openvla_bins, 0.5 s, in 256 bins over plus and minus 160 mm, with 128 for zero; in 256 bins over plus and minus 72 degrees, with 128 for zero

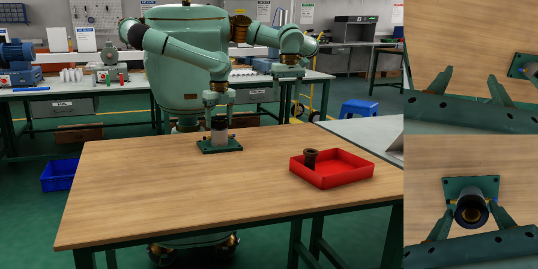R 63 -43 1182, 1 95 32, 91 -14 39, 72. L 310 -139 1183, 1 94 33, -99 6 -14, 70. Base. Camera 1243, -1 -94 -33

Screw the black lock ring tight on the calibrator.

127 128 128 128 127 128 112 128 128 128 128 128 128 162 128 128 128
